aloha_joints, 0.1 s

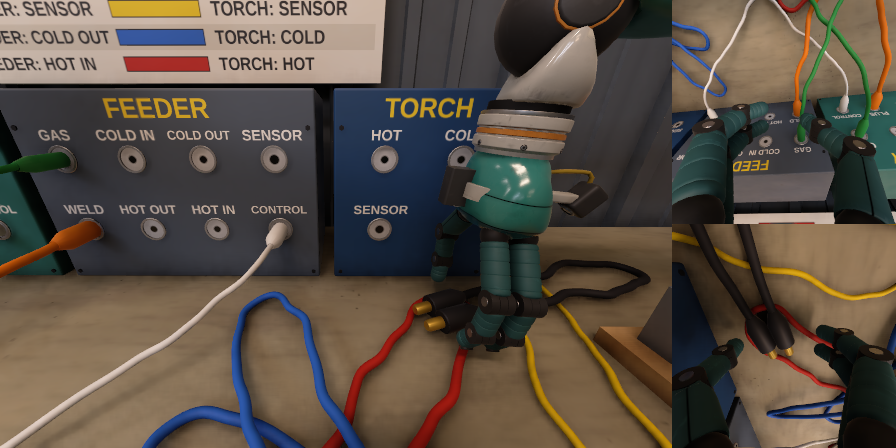R joints 92 59 -87 115 89 -69 -105, 407 -126 38, 0 9 -100, -100 0 0, 80, tips 0 -54 144, 12 43 147, -12 42 147. L joints 99 99 -67 128 106 -85 -47, 378 301 240, 21 -4 -98, 18 98 0, 34, tips 0 26 145, 12 -25 146, -12 -25 147. Torso joints 472. Base. Head 0 23. Camera 201 0 210, 92 0 -39, 0 -100 0
[1.730, 1.726, -1.163, 2.228, 1.846, -1.485, -0.816, 0.27, 0.000, 0.026, 0.145, 0.012, -0.025, 0.146, -0.012, -0.025, 0.147, 1.612, 1.028, -1.510, 2.005, 1.559, -1.211, -1.835, 0.63, 0.000, -0.054, 0.144, 0.012, 0.043, 0.147, -0.012, 0.042, 0.147, 0.472, 0.000, 0.000, 0.000, 0.001, 0.398]

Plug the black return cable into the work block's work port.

[1.729, 1.724, -1.164, 2.227, 1.845, -1.484, -0.817, 0.27, 0.000, 0.026, 0.145, 0.012, -0.024, 0.147, -0.012, -0.024, 0.147, 1.626, 1.049, -1.485, 1.993, 1.603, -1.225, -1.894, 0.51, 0.000, -0.049, 0.145, 0.012, 0.031, 0.147, -0.012, 0.030, 0.147, 0.473, 0.000, 0.000, 0.000, 0.002, 0.397]
